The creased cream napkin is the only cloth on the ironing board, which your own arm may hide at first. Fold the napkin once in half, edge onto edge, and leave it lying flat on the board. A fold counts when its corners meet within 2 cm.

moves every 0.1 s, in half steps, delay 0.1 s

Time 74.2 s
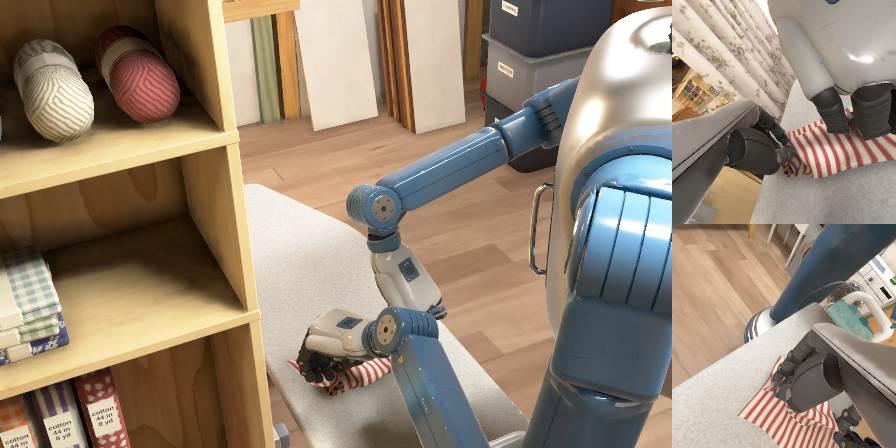C533 R521773581481596519567527431000t521551675i530568677m506566676r482570673l461573655e603686636 L487774552481596518571526435000t526429673i530409677m506431678r482423673l461420655e549735414

hold
hold
hold
hold
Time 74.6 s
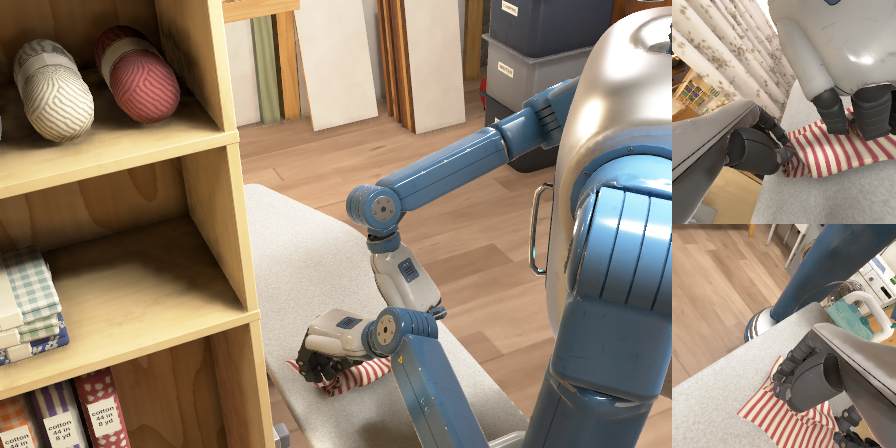C533 R521773581481596519567527431000t521551675i530568677m506566676r482570673l461573655e603686636 L487774552480596518571527435000t526429673i530409677m506431678r482423673l461420655e549735414

hold
hold
hold
hold
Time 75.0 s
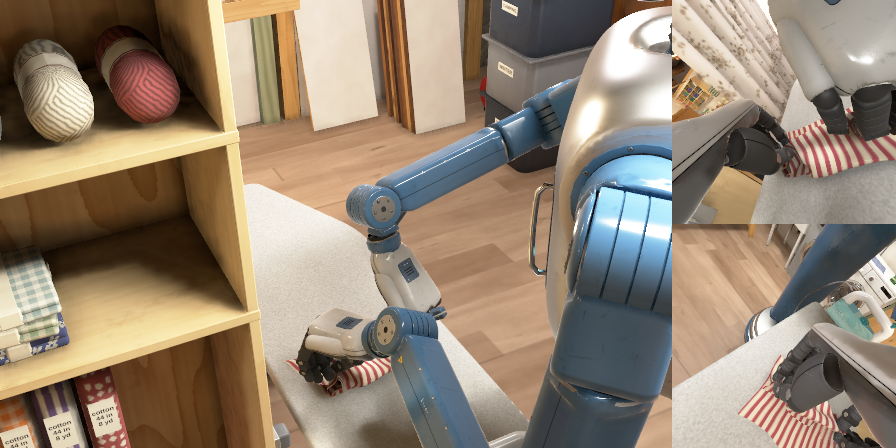C533 R521773581481596519567527431000t521551675i530568677m506566676r482570673l461573655e603686636 L487774552480596518571527435000t526429673i530409677m506431678r482423673l461420655e549735414

hold
R501498497500502500500 L498498501500504500500
R499500498500506500500 L492498505500510500500
R496502500500508500500 L484498512497518499500
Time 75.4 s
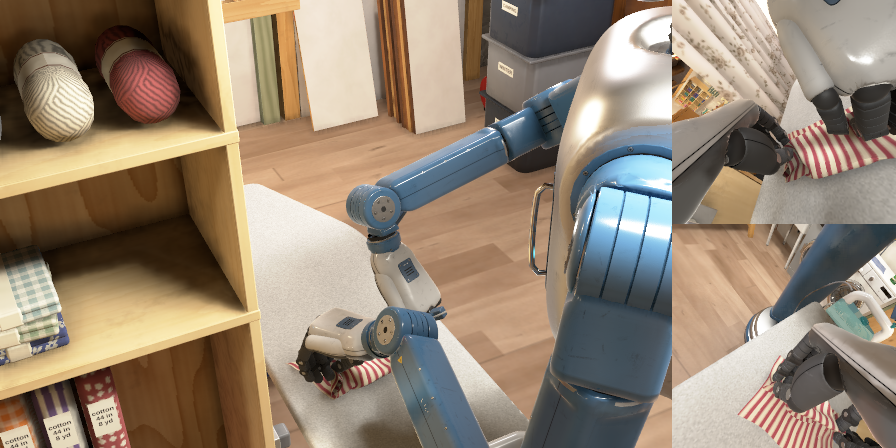C533 R521773581481596519567527431000t521551675i530568677m506566676r482570673l461573655e603686636 L487774553481596518570527434000t526429673i530409677m506431678r482423673l461420655e548735413

R494504502500510500500 L480500517498524497500e416480499
R493504500499514498500 L478498521498528497500
R494506499499514498500 L479496518497528495500
R497504499500510500500 L484496515498524497500
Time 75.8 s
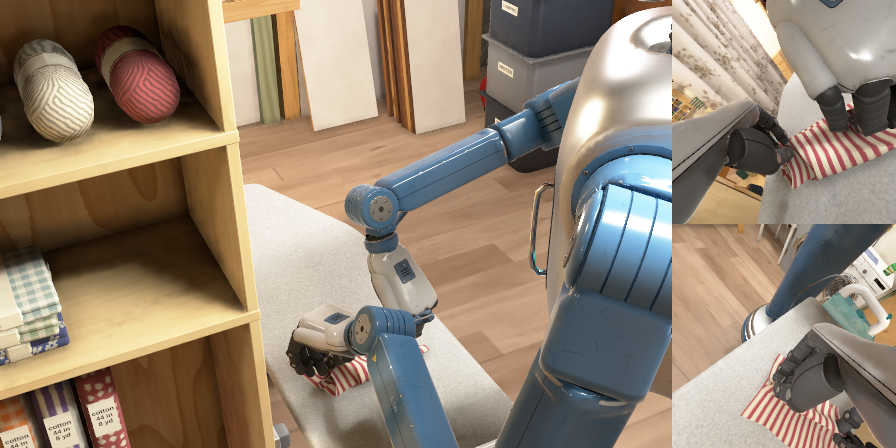C533 R520774581484597520561526426000t521551675i530568677m506566676r482570673l461573655e603686635 L483775556484597518559524423000t526429673i530409677m506431678r482423673l461420655e534732413

R499502498498508501500 L487496509498516497500
R498500501494504499500 L494500506497510495500
R498502501492502495500 L499502503497506495500
R497504502487500491500 L503506501494502494500
